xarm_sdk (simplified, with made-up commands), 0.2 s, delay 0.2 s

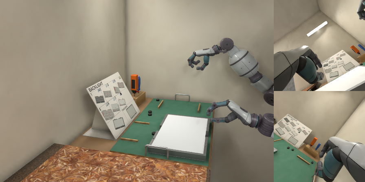R 586 -482 273, 37 3 -93, 92 8 37, 6, tips 24 39 133, 26 77 136, 9 54 93. L 449 5 140, 90 0 -44, -44 0 -90, 17, tips 22 -39 153, 30 -77 154, 6 -77 154. Base. Camera 444 1195 599, 30 -91 -28, -95 -31 -1
right.set_servo_cartesian([586.1, -482.0, 272.9, 158.0, -0.1, 94.7])
right.set_gripper_position(43)
right.move_thumb(24.0, 39.1, 133.4)
right.move_index(26.4, 76.9, 135.6)
right.move_middle(8.5, 54.2, 92.9)
left.set_servo_cartesian([449.0, 5.2, 139.6, -116.1, -0.1, -90.2])
left.set_gripper_position(124)
left.move_thumb(21.5, -39.3, 152.9)
left.move_index(29.8, -77.2, 154.3)
left.move_middle(6.1, -76.8, 154.3)
base.move(0.0, 0.0, 0.0)

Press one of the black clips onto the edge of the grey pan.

right.set_servo_cartesian([586.1, -482.1, 272.8, 158.1, -0.1, 94.7])
right.move_index(26.4, 76.1, 135.4)
right.move_middle(8.5, 54.2, 92.6)
left.set_servo_cartesian([449.1, 5.0, 139.5, -116.0, -0.1, -90.2])
left.set_gripper_position(393)
left.move_thumb(21.4, 0.7, 155.0)
left.move_index(24.8, -115.7, 156.9)
left.move_middle(8.1, -52.0, 113.6)
base.move(0.0, 0.1, 0.0)
